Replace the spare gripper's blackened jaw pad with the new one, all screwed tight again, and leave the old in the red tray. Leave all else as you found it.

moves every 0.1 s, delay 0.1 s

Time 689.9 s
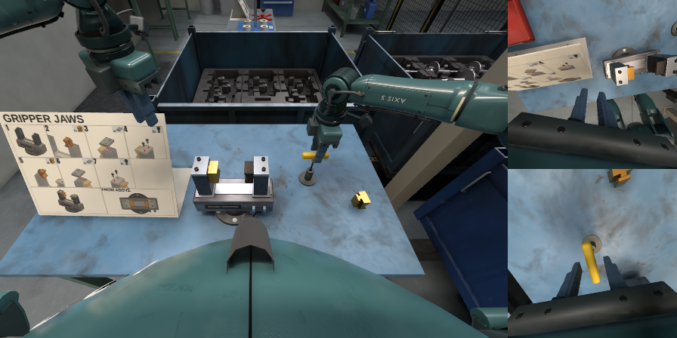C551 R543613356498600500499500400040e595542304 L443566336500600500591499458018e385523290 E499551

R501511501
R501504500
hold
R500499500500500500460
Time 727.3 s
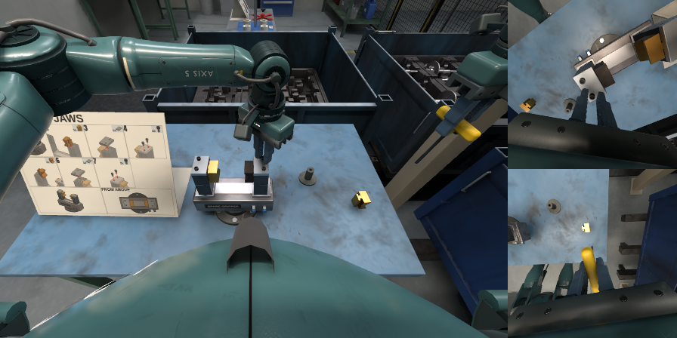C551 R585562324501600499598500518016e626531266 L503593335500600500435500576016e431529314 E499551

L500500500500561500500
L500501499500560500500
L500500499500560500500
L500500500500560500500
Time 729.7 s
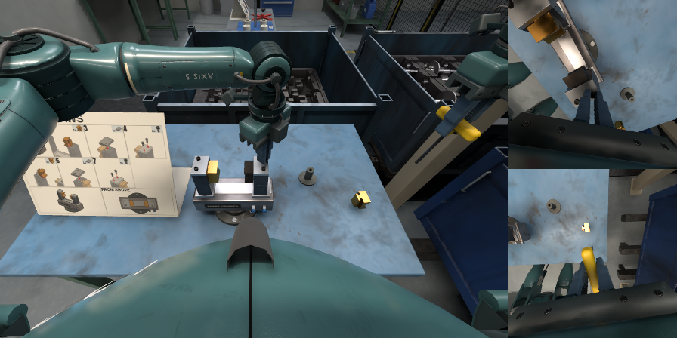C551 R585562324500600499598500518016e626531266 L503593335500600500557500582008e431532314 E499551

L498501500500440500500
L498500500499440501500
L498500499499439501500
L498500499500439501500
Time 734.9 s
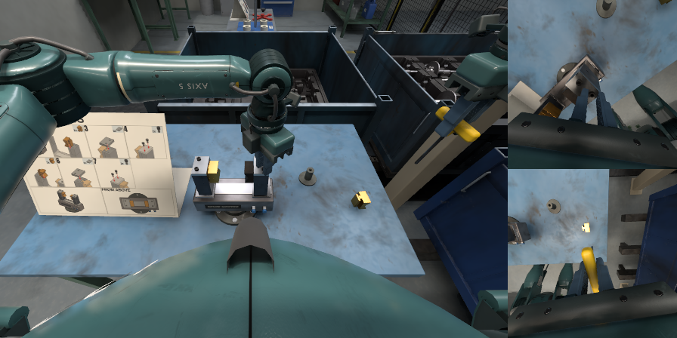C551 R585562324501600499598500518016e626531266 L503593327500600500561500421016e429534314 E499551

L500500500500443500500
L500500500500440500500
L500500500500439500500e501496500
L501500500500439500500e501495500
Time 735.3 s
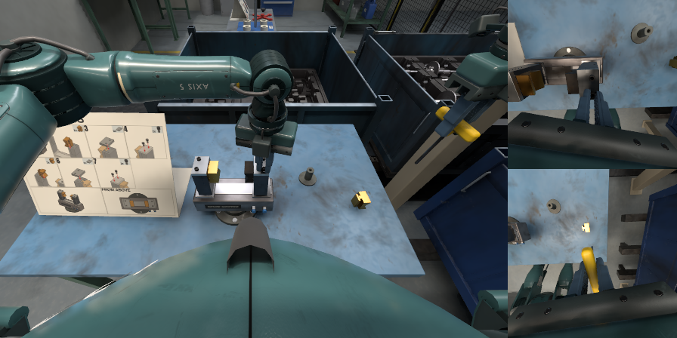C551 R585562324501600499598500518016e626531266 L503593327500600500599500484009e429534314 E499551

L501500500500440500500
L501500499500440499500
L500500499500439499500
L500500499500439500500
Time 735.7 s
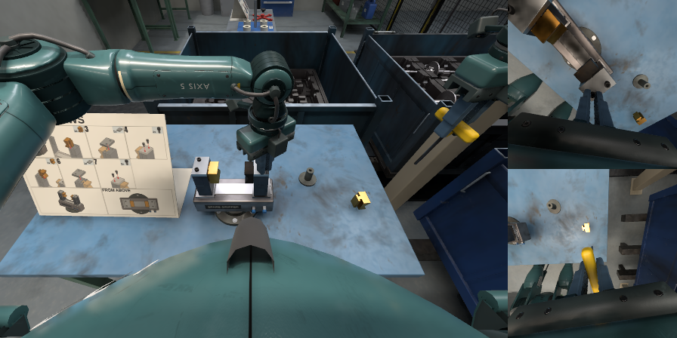C551 R585562324501600499598500518016e626531266 L503593327500600500574500567009e430533314 E499551

L500500499500440500500
L500500499500440500500
L500500499500439500500e501495500
L500500499500439500500e499494499
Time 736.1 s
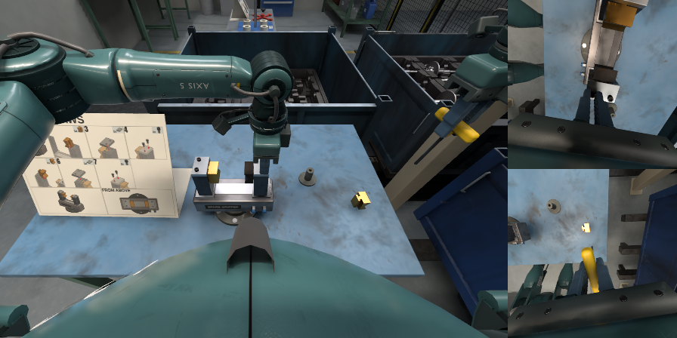C551 R585563324501600499598500518016e626531265 L503594327500600500482500598009e430532314 E499551

L499500499500440500500e499496499
Re500499499 L499501499499440500500e499498500
L499501498499440500500
L499501498500439500500
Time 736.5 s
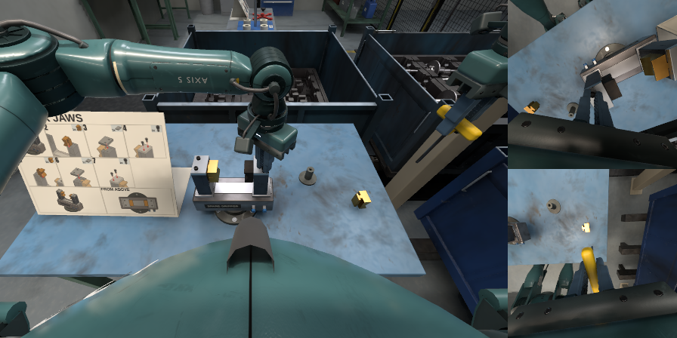C551 R585561324501600499598500518016e626531266 L503593327500600500418500557009e429530313 E499551

L500501498500439500500
L500501498499440500500
L500501498499440500500
L500501498499440500500
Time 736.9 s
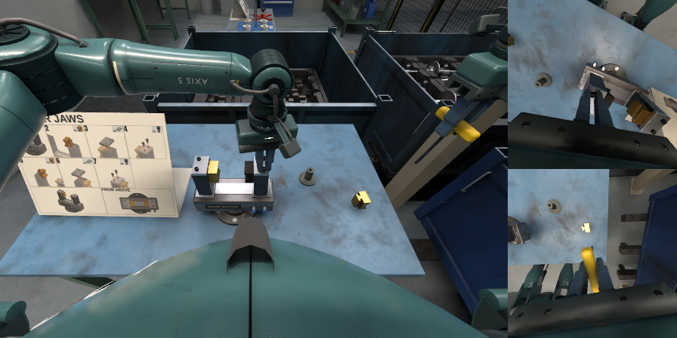C551 R585562324501600499598500518016e626530266 L503593328500600501404500472009e430529314 E499551

L500501498499440500500
L501501498499443500500
L501501498499460500500e503495500
L501502498499479500500
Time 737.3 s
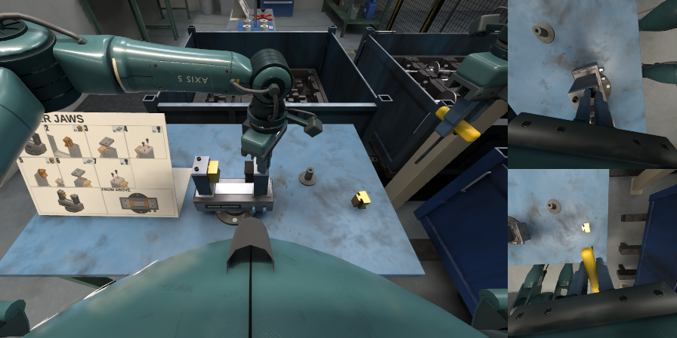C551 R585562324501600499598500518016e626530266 L503593328500600500457500410009e430528313 E499551

L501502499500489500500
L501502499500491500500
L501502499499491500500
L501502499499491499500
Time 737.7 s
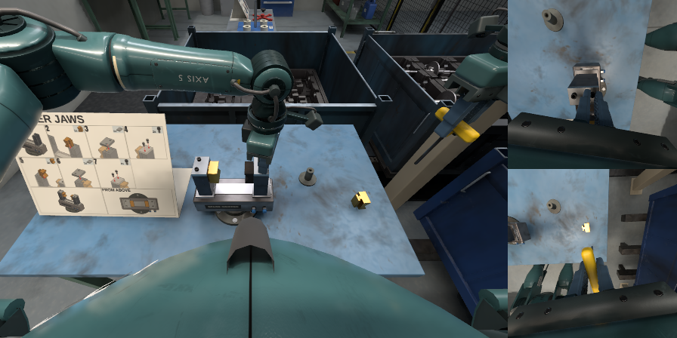C551 R585562324501600499598500518016e626531266 L503593328499600500475500403009e430527313 E499551

L501502499500492499500
L501502499500492500500
L501502499500491500500
L501502499500491500500
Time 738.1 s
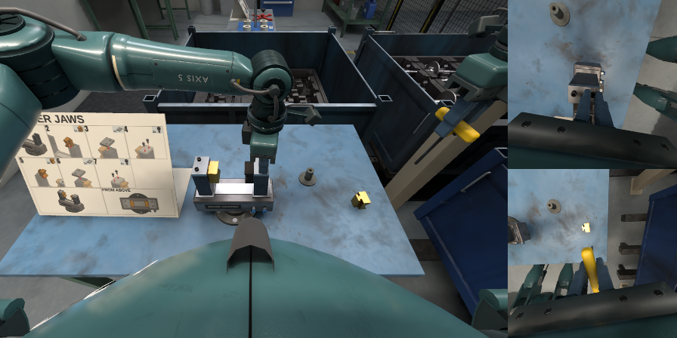C551 R585562324501600499598499518016e627531266 L503593328499600500488500401009e430526313 E499551

L502502497499492500500e502494499
L505503493498494500500e514461493
L502502497499493500500e525434484
L501502499500494499500e520451486
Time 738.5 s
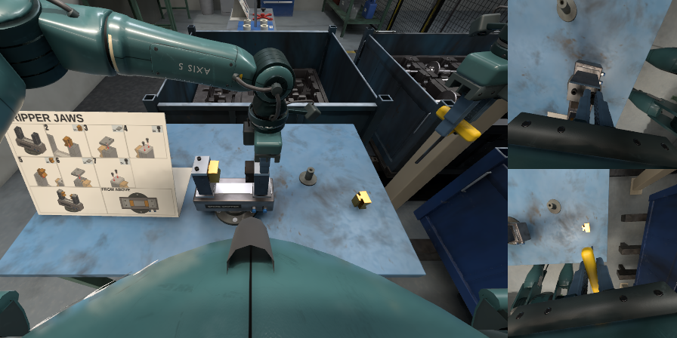C551 R585561324501600499598499518016e627530265 L503593327499600500500500400009e433519312 E499551

L500501499e508482493
hold
hold
L501501499499525500514
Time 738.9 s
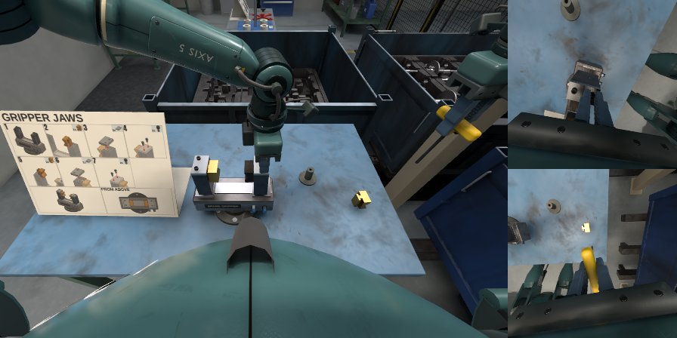C551 R585561324501600499598499518016e626530266 L503592328500600500505500400009e437506308 E499551

L501501499499550500507
L500500501500560500500
L499500501500561500500
L499500500500561500500
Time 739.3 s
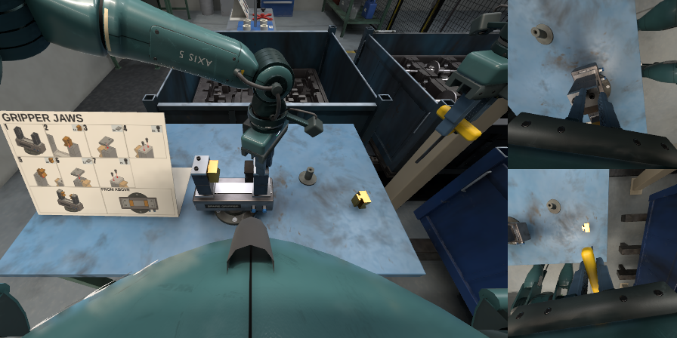C551 R585561324501600499598500518016e626530266 L503593327500600500440499420023e435510310 E499551

L500500499500560500500
L500500499500560500500
L500500500500561499500
L500500501500561499500e496507502
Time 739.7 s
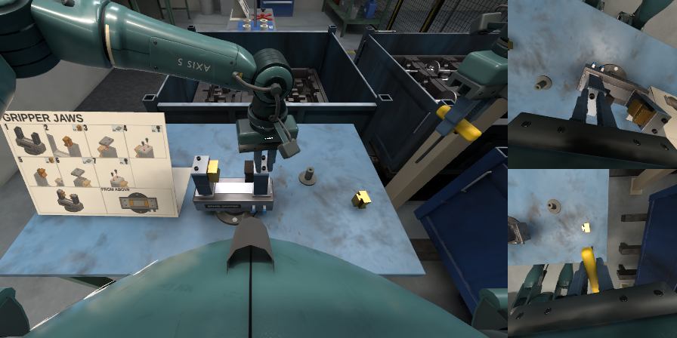C551 R585561324501600499598500518016e626530266 L503592327500600500400500497016e433515311 E499551

L500500500500560500500
L500500500500560500500
L499500500500560500500
L500500501500560500500
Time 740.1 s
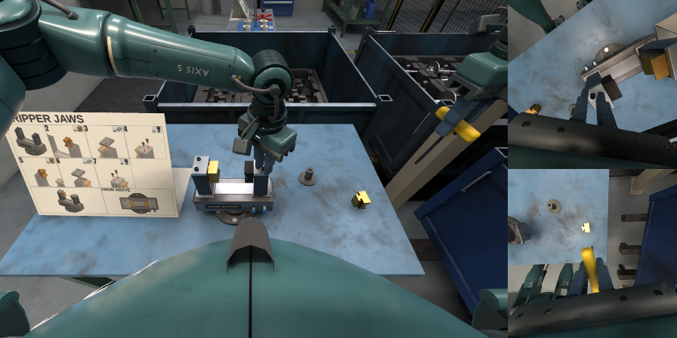C551 R585562324501600499598500518016e626530266 L503593327500600500444500583016e431520312 E499551

L500500500500561500500
L501500500500561500500
L500500500500561500500e499504500
L500501500500560500500e499504500
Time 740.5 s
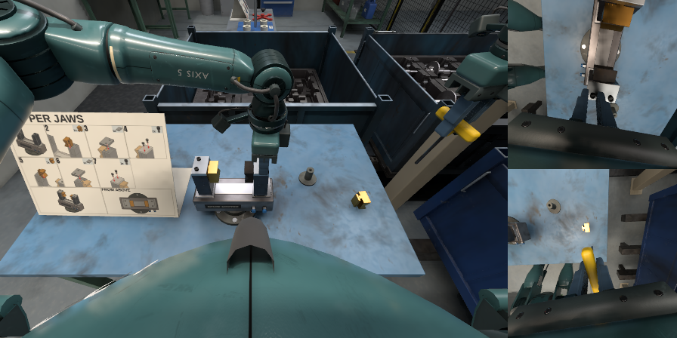C551 R585561324501600499598500518016e626530266 L503592327500600500530500595016e431523313 E499551

L500500500500560500500e499505501
L501500500500561500500e499506501
L500500500500561500500e499505501
L500500500499560500500e499506501
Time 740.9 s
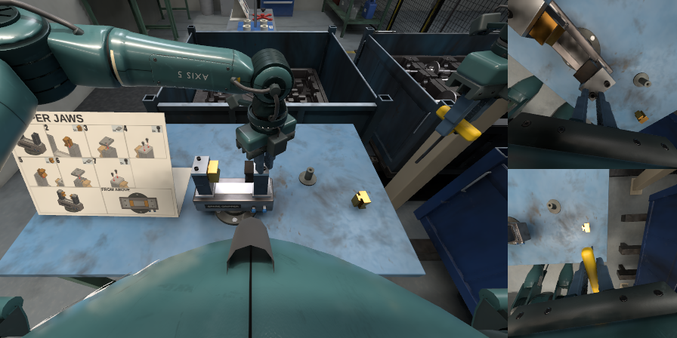C551 R585561324501600499598500518016e626530266 L503593327500600500589500546016e430524313 E499551

L500500500499560500500e499505501
L500501500500561500500e499505500
L500500500500561500500e499504500
L500499500500560500500e499504500
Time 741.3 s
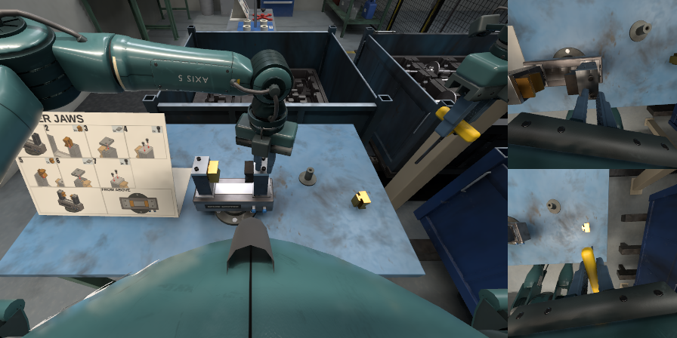C551 R585561324501600499598500518016e626530266 L503593327500600500591500459016e430526313 E499551

L500499501500552500484e498503500
L500501501500511500500e500501500
L500500501500466500500
L501500500500444500500
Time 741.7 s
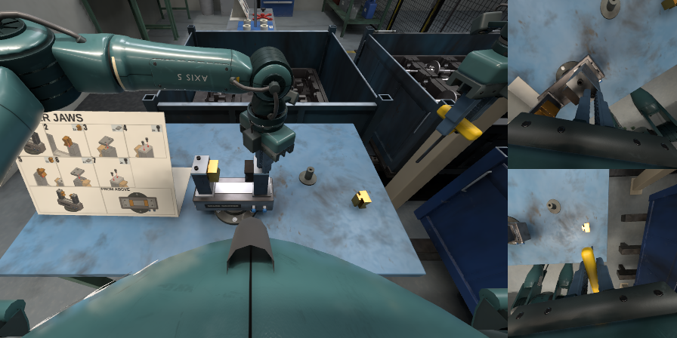C551 R585561324501600499598499518016e626530266 L503592328500600500568500427009e430527313 E499551

L501500500500439500500
L501500500500439500500
L500500500500440500500
L500500500500440500500
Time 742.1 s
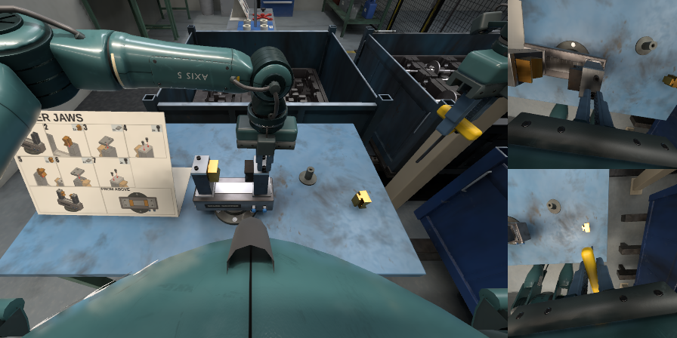C551 R585561324501600499598500518016e626530266 L503592327500600499600500507009e430526313 E499551

L500500500500439500500e502492499
L500500500500439500500e502491499
L500500500500439501500e502492499
L500501500500440501500
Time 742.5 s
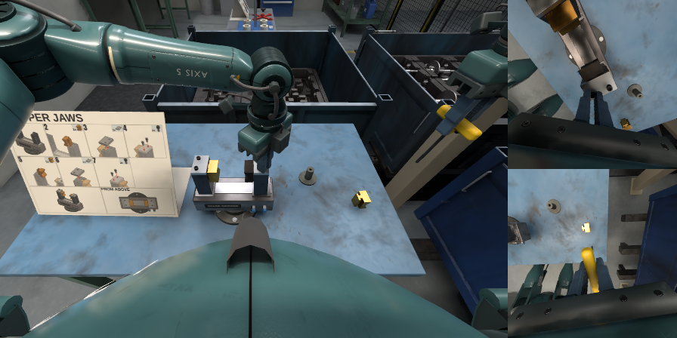C551 R585561324501600500598500518016e626530266 L503592327500600500557500582009e430524313 E499551

L500501500500440500500
L499501499500439500500
L499501499500439500500
L499501499500440500500
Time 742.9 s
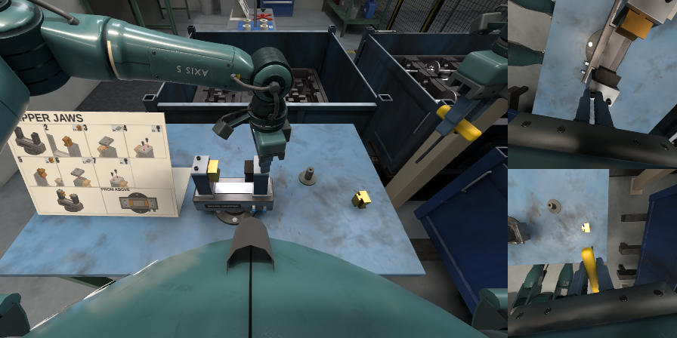C551 R585561324501600499598500518016e626530266 L503592327500600500471500596009e431521313 E499551

L500501499500440500500e504490498
L500501499500440501500e505489498
L499501498499440501500e504490498
L500501498499439500500
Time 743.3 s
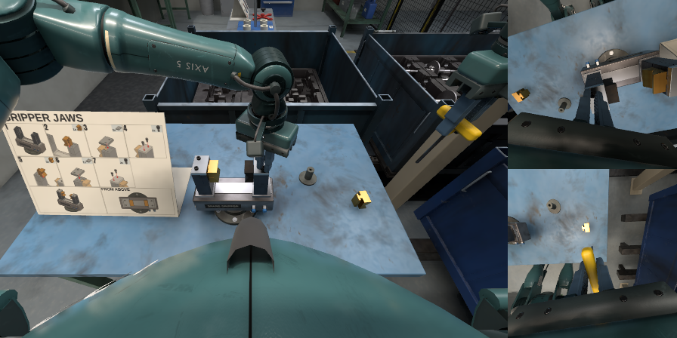C551 R585561324501600499598500518016e626530266 L503592327500600501407500538009e432517312 E499551

L500501498500439500500
L500501498500440500500
L500501498499440500500
L500501498499440500500
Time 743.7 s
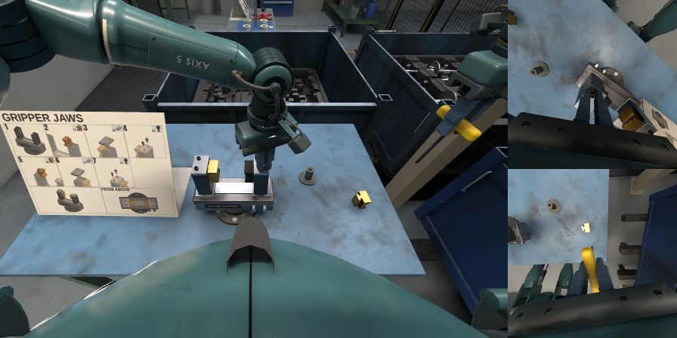C551 R585561324501600499598500518016e626530266 L503592328500600501413500451009e433513311 E499551

L500501498499440500500
L501501499499439500500e508486496
L501501499499443500500
L501501499500465500500
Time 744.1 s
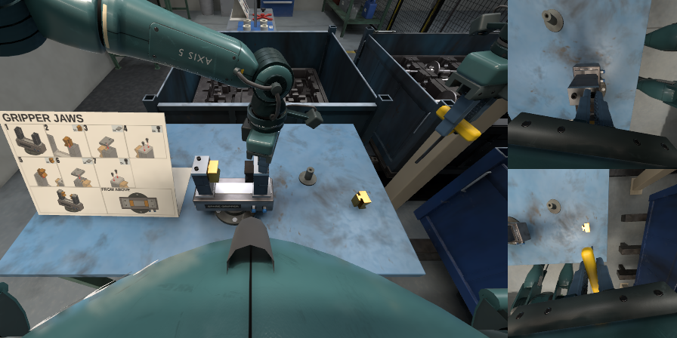C551 R585562324501600499598500518016e626531266 L503593328500600500484500401009e436509309 E499551

L501501499500487500500
hold
hold
L500502499500526500514
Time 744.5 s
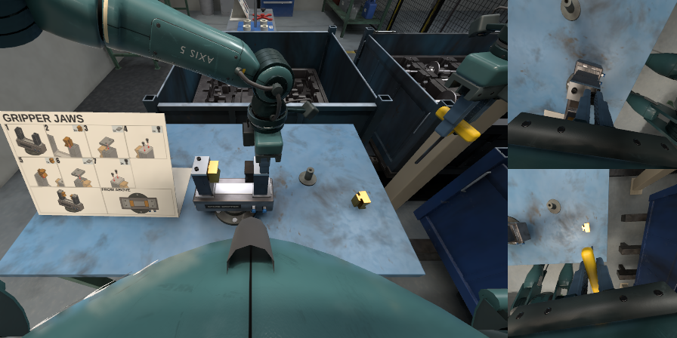C551 R585562324501600499598500518016e626530266 L503593328500600500505500400009e437506308 E499551

L500503499499551500507
L500503500499561500500
L501500501500561499500
L501499501500560499500
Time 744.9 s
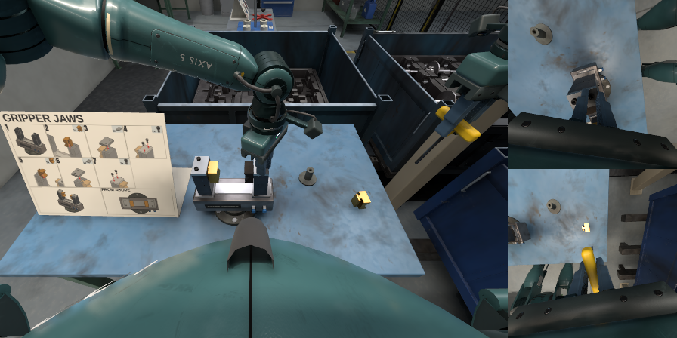C551 R585562324501600499598500518016e626530266 L503593328500600500440499420016e435511310 E499551

L500500500500560500500
L499500500501560500500
L499500500501561500500
L499500500500561500500
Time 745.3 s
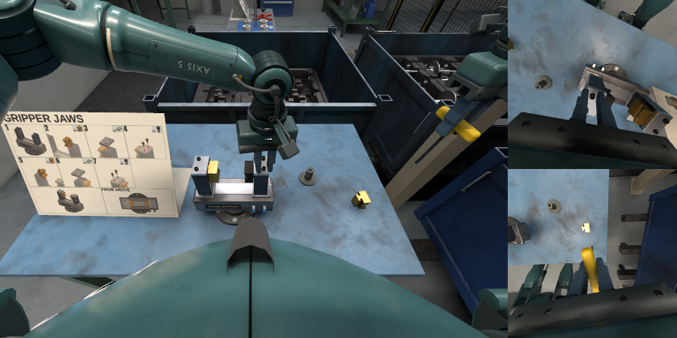C551 R585562324501600499598500518016e626530266 L503593327500600500400500497016e433516311 E499551

L500500500500560500500
L500500500500560500500e499505501
L501499499500561500500
L501499500500561500500
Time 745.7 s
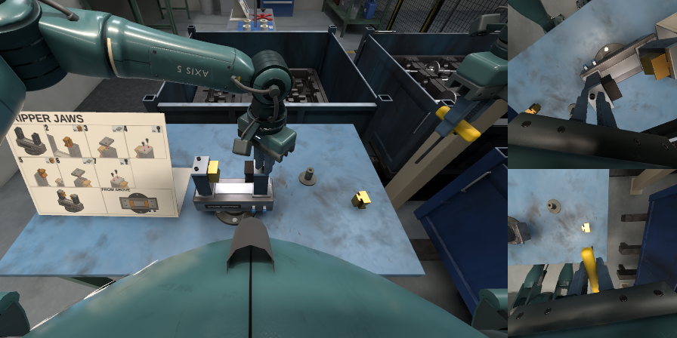C551 R585562324501600499598500518016e626530266 L503593327500600500444500583016e431520312 E499551

L500500500500560500500
L500500500500560500500
L499500499500561500500
L500500500500561500500
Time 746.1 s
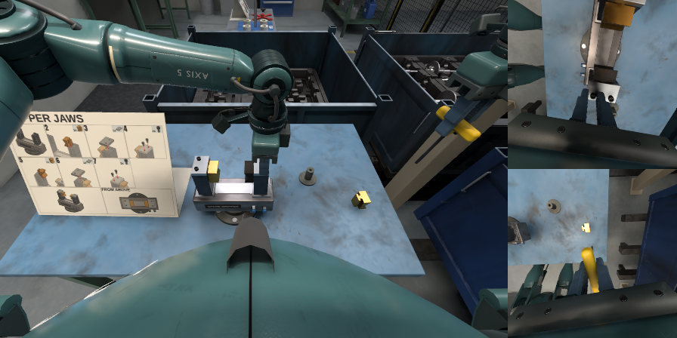C551 R585562324501600499598500518016e626530266 L503593327500600500519500598016e431523313 E499551

L500501500500560500500e500504501
L500500500500560500500e500502500
L500501500500560500500
L500500500500561500500
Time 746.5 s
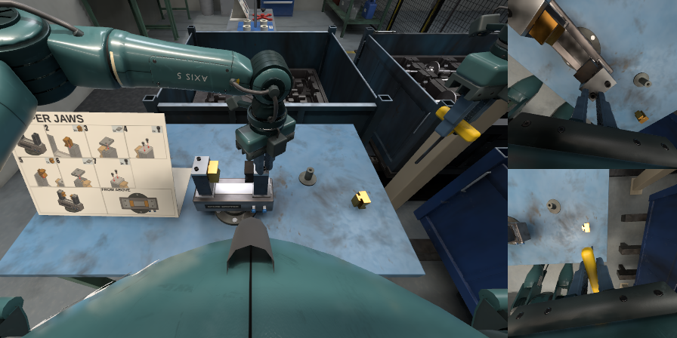C551 R585561324501600499598500518016e626530266 L503593327500600500589500546016e430524313 E499551

L500500501500561500500
L500500500500560500500
L500500500500560500500
L500500500500561501500
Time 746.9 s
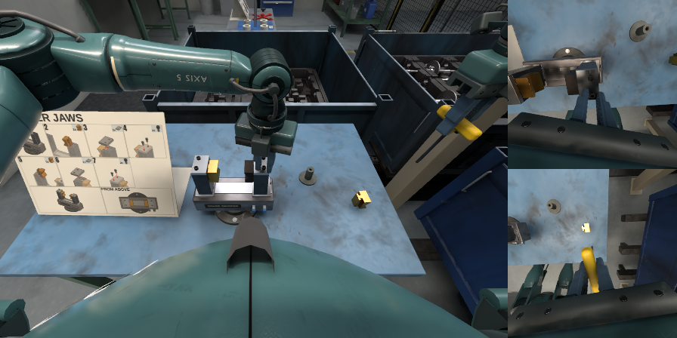C551 R585561324501600499598500518016e626530266 L503592327500600500592500460016e430527313 E499551

L500500500500552500484e500500500
L500500500500511500500
L499500500500466500500
L500500500500444500500
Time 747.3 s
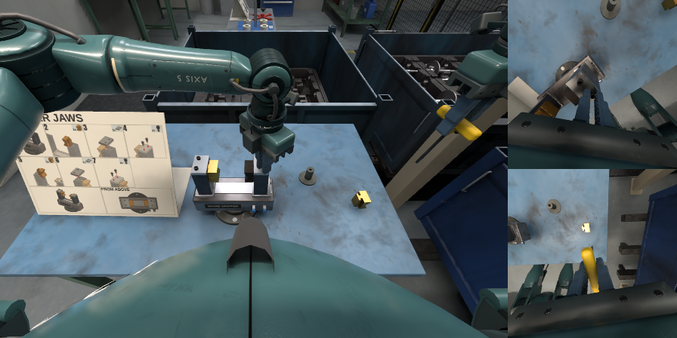C551 R585561324501600499598500518016e626530266 L503593328500600500568500427009e429528313 E499551

L500499500500440500500
L500500500500439500500
L500500500500439500500
L500500500500439500500e502492499
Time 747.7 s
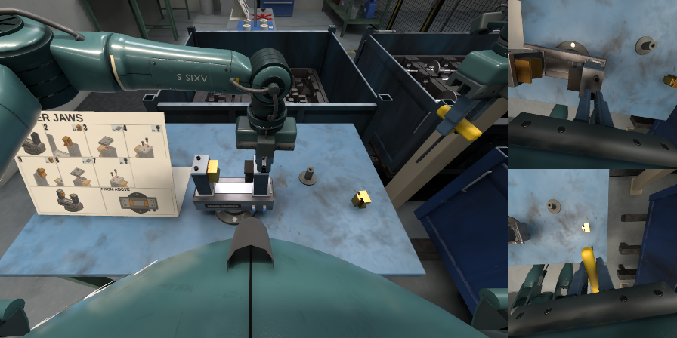C551 R585561324501600499598500518016e626530266 L503593327500600500600500507009e430527313 E499551

L500500500500440500500
L500500500500439500500
L500500500500439500500
L499500500500440500500
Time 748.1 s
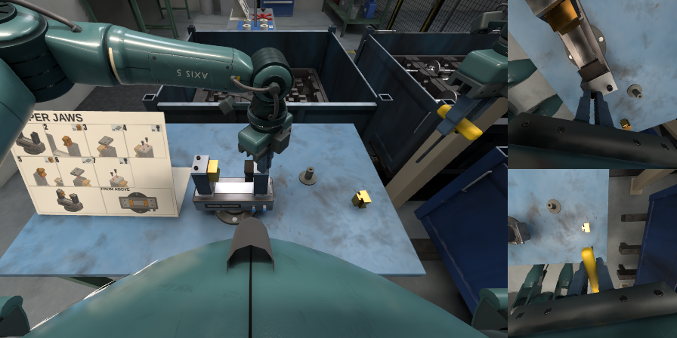C551 R585561324501600499598500518016e626530266 L503592327500600500557500582009e430524313 E499551

L499500500500440500500
L499500499500439500500e502491499
L499500499500439500500e502490499
L499500499499440500500e503491499
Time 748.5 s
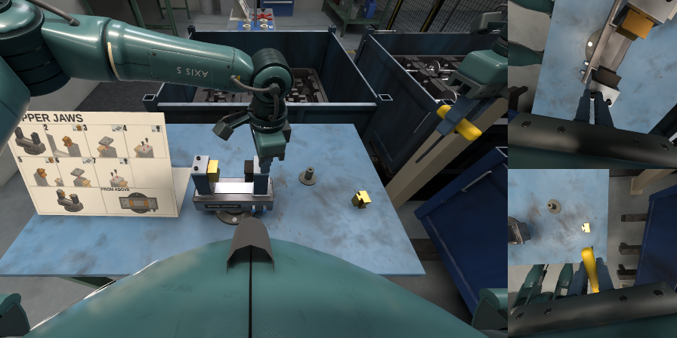C551 R585561324501600499598500518016e626531266 L503593327500600501471500596009e431522313 E499551

L499500499499440500500
L500500499500439500500
L500501498500439501500
L500501498499440500500
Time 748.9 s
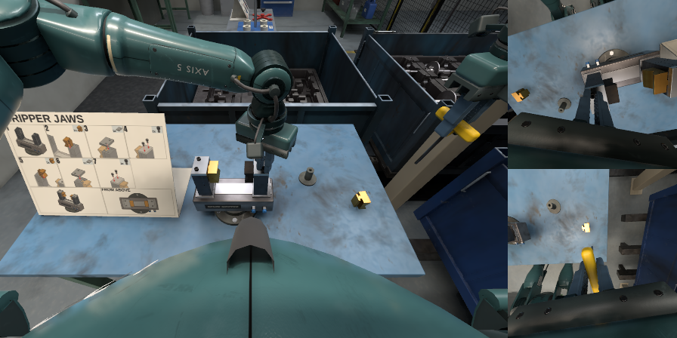C551 R585562324501600499598500518016e626530266 L503593327500600501407500537009e432518312 E499551

L500501498499440500500
L500501498499440500500e505489497
L501501498500440500500
L501501499500440500500
